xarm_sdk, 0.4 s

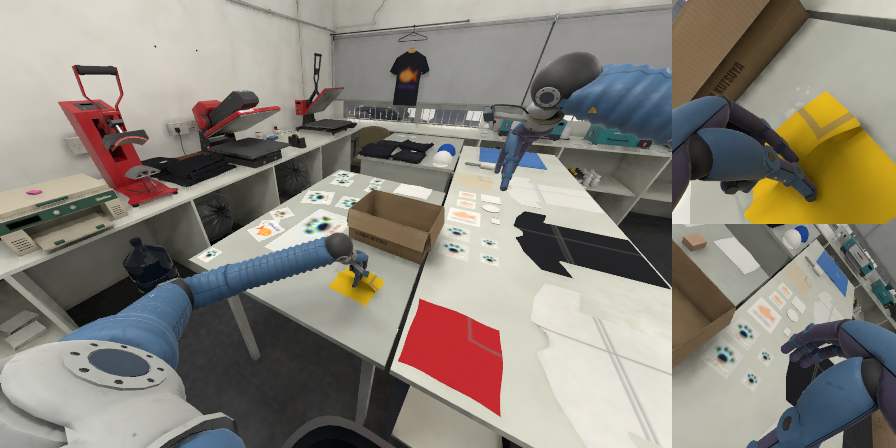R 780 -61 429, 0 0 -100, 100 0 0, 116, tips 15 -27 139, 23 111 142, 6 111 142, -11 112 137. L 630 267 16, -1 0 -100, -99 13 1, 11, tips 16 -20 144, 15 -57 143, 6 -36 79, -9 -32 71. Camera 79 46 648, 73 41 -54, 49 -87 -1
right.set_servo_cartesian([780.4, -61.3, 428.7, -179.9, 0.3, 90.0])
right.set_gripper_position(850)
right.move_thumb(15.0, -27.0, 138.7)
right.move_index(23.0, 110.7, 142.2)
right.move_middle(6.1, 111.0, 142.1)
right.move_ring(-10.6, 111.5, 137.5)
left.set_servo_cartesian([630.4, 267.2, 16.4, 179.3, -0.3, -97.5])
left.set_gripper_position(83)
left.move_thumb(15.7, -20.1, 144.5)
left.move_index(15.3, -57.4, 142.6)
left.move_middle(6.3, -35.6, 79.5)
left.move_ring(-8.6, -31.8, 70.8)

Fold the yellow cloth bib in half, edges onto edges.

right.set_servo_cartesian([780.3, -61.4, 428.6, -179.9, 0.3, 90.0])
left.set_servo_cartesian([628.6, 267.2, 14.5, 178.3, -0.1, -97.5])
left.set_gripper_position(0)
left.move_thumb(14.8, -26.1, 144.5)
left.move_index(14.8, -47.7, 142.8)
left.move_middle(7.0, -34.6, 79.8)
left.move_ring(-8.6, -31.8, 70.9)
